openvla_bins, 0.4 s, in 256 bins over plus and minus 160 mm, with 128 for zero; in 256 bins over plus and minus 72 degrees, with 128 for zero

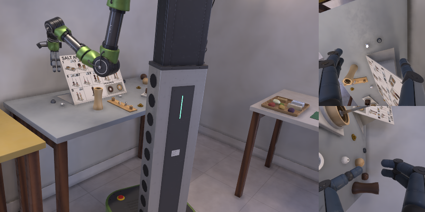R 69 -254 2089, -100 3 4, -4 -95 -30, 37, tips 0 -28 129, 12 27 130, -12 27 131. L -581 -220 1528, -9 94 34, -48 -34 81, 126, tips 0 75 145, 12 -74 147, -12 -74 147. Base. Camera 605, 9 -93 -35

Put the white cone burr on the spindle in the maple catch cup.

111 136 134 160 118 102 76 128 128 128 128 128 128 128 128 128 128 128 128 128 128 128 255 128 128 128 128 128 128 128 128 128 128 128 128
